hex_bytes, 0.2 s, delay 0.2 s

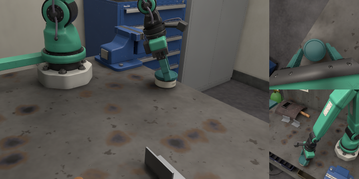R 115 311 773, 34 94 -3, -8 0 -100, 75. Camera 359, 2 44 90, 100 -4 0

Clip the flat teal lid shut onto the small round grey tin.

8058007F3800800800207
